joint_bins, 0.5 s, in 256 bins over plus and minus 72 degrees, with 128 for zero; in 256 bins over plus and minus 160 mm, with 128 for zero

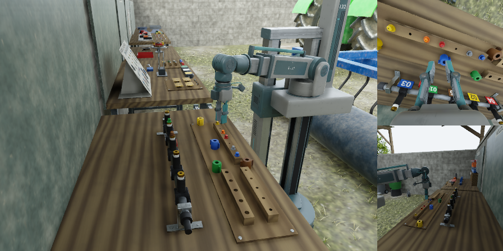R joints 68 99 34 34 0 -98 3, 250 -485 132, 0 -1 -100, 94 33 0, 25. Torso joints 651. Camera 1237 -783 568, -90 15 -41, 16 99 -1

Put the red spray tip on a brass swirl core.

127 121 122 122 127 135 128 65 128
